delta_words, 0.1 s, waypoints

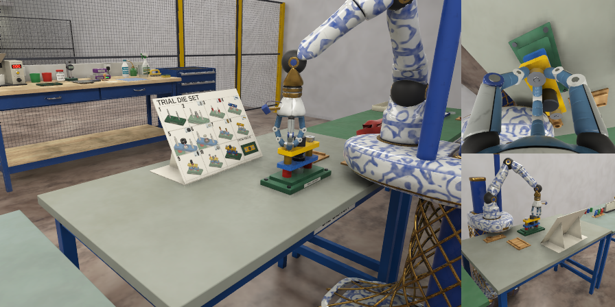R 190 300 1076, 0 100 1, 12 -1 99, 27, tips 0 -25 147, 18 9 148, -17 8 147. Base. Camera 442, 0 30 95, 100 -1 0

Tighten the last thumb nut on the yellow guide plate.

R down 1 tipaway 0 close 17t500534481i465481470m533483472 B500499500
